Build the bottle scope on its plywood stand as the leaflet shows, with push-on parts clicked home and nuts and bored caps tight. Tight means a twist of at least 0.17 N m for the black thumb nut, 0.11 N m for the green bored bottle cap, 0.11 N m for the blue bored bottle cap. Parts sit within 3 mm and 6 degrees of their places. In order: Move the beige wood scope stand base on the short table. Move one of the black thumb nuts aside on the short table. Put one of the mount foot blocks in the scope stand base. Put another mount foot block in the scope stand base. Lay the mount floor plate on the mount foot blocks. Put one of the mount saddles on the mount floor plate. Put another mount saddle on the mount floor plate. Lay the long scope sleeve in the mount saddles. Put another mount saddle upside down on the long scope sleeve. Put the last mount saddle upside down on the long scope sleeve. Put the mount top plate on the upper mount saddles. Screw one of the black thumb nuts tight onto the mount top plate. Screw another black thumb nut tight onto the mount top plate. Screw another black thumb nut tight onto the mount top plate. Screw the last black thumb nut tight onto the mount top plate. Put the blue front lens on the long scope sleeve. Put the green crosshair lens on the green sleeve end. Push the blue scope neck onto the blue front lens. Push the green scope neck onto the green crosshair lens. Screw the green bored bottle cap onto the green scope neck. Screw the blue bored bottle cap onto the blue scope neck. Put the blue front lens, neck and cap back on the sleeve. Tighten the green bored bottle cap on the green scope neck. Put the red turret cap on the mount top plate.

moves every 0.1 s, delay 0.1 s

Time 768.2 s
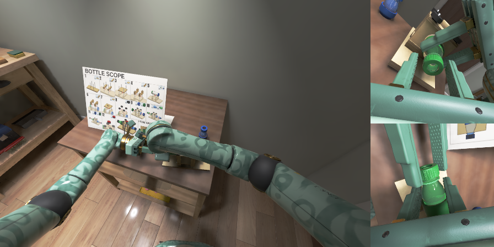C547 R478631334495593537509463593035e549589292 L474629334598508484490449414046e411604274 E503548

hold
R500500499500500500500
hold
hold
L500499499
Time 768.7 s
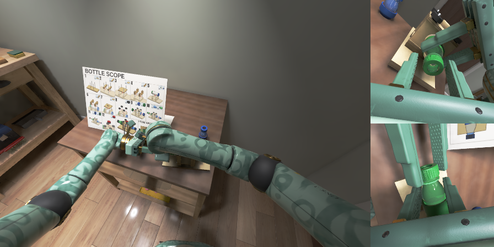C547 R478631334495592538509463592034e549589292 L474629334598508484490449414046e411604274 E503548

L500499498500500500494
L500500498
L500500499500500500494
hold
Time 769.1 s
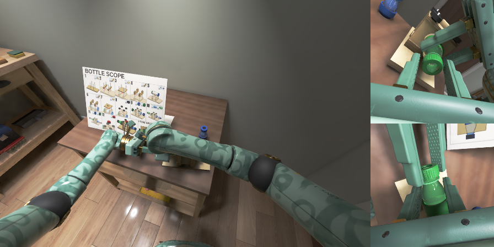C547 R478631334495592538509463592034e549589292 L474629334598508484490449414036e411604274 E503548

L500499499500500500494
hold
L500499500500500500494
hold
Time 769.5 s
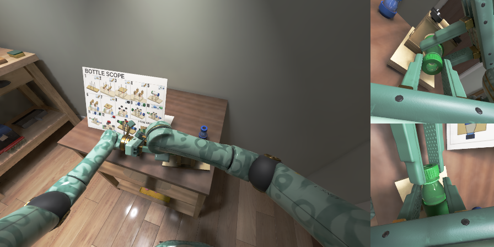C547 R478631334495592538509463592034e550589292 L474629334598508484490449415030e411604274 E503548

L500499500501500500500
L500499500507500499500
L500500500514500498500
L500500499517500498500
L500499499517500498500
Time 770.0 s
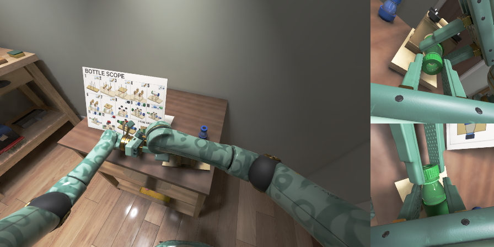C547 R478631334495592538509463592034e549589292 L474629334598509485489462408030e411605272 E503548

L500499500517500498500
L500499500517500498500e507505495
L500499500517500498500
L500500499516500498500
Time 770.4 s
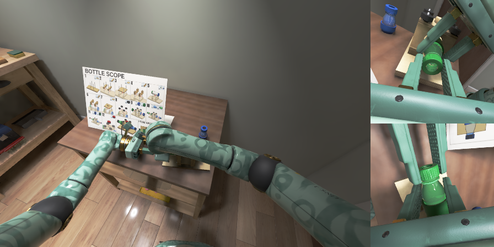C547 R478631334495592538509462592034e550589292 L474629334599510487489484402030e413607271 E503548

L500499499510500499500
hold
hold
hold
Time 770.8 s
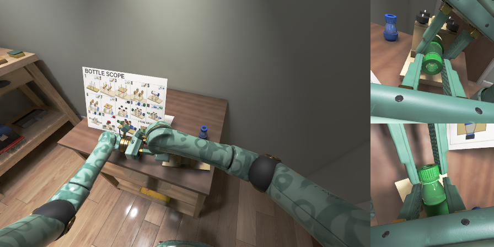C547 R478631334495592538509463592034e550589292 L474629334599510489489499401030e414608269 E503548

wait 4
L501499499510500499500
L501499499519500498500
L500499499523500497500
L500499500523501497500
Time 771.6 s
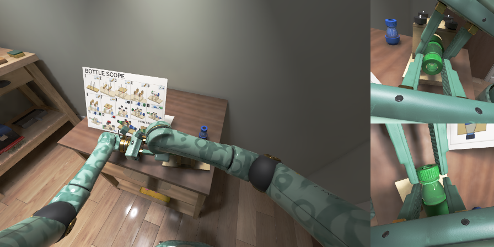C547 R478631334495592538509463592034e550589292 L474629334599510491490513401030e415609268 E503548

L500499500523501497500
L500499499522500498500e510504496
L501499499513500499500
hold
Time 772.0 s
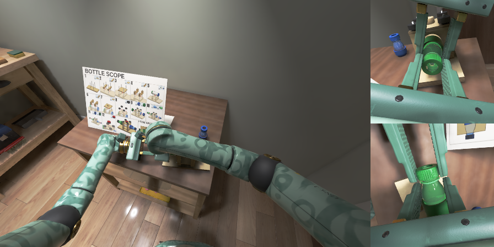C547 R478631334495592538509462592034e550589292 L474629334599509494491548413031e419611266 E503548

L500500500501500500500
L500499499501500500500
R500500499 L500499499
hold
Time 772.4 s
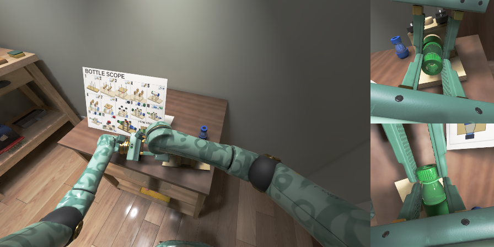C547 R478631334495592538509462592034e550589292 L474629334599509494491549413030e419611266 E503548

L500500500503501499500
L500500500510501499500
L500499499516500499500
L500499499518500498500
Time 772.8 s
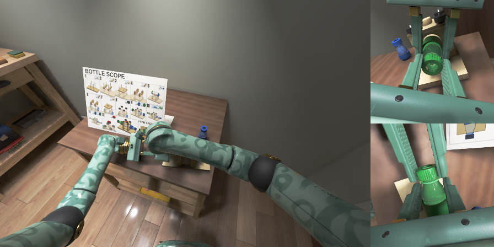C547 R478631334495592538509462592034e549589292 L474629334600508495491557418030e420611266 E503548

L500499500516500498500
L500500500510500499500
hold
hold
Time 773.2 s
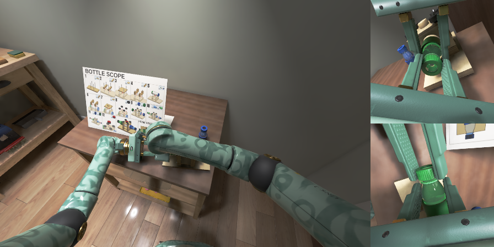C547 R478631335495592538509462592034e550589292 L474629334600507496493571430030e421612265 E503548

L500500500500500500514
L500500500500500501510
hold
L500499499500500500500
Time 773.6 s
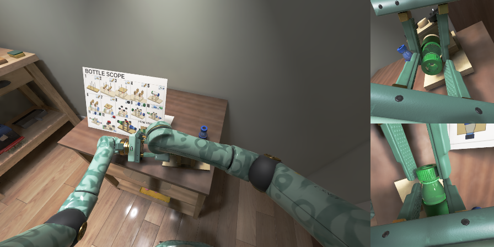C547 R478631334495592538509462592034e550589292 L474629334600507496492571430040e421612265 E503548

hold
L500499500488500501500
L500499500471500503500e492497505
L500500500461500504500
L500500499460500504500
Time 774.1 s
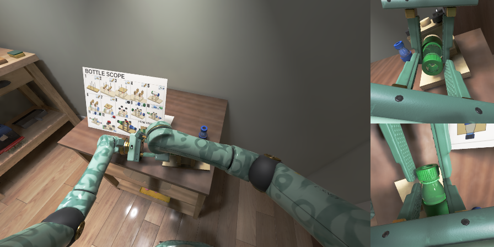C547 R478631334495592538509462592034e550589292 L474629334600508495491555417040e420611266 E503548

L499499499472500503500
L500499499488500501500
hold
hold
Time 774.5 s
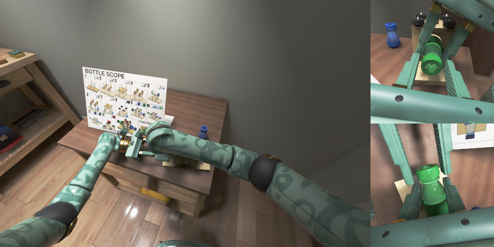C547 R478631334495592538509463592034e550589292 L474629333599509490489516402040e415609268 E503548

R500500499500500500490 L500500500
L500501501501500500460
hold
L500500500500500500500
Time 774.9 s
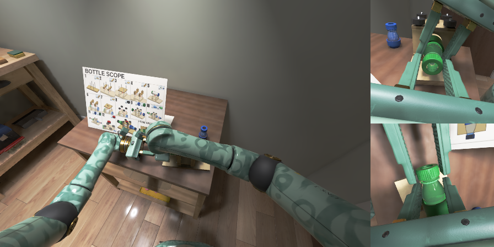C547 R478631334495592538508462592034e550589292 L474629334599509490489517402030e415609268 E503548

hold
L500499500501500500500
L500499500506500500500
L500499500511500499500
L500500500514500498500
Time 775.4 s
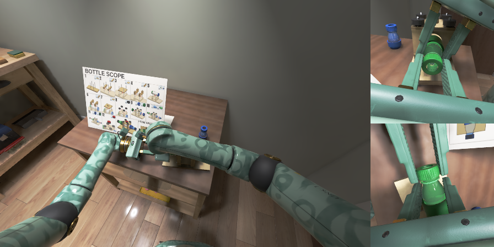C547 R478631334495592539509462592034e550589292 L474629334599509491489524404030e416609268 E503548

L500500499514500498500
L500499499514500499500
L500499500514500499500e508504496
R500500499 L500499500515500498500
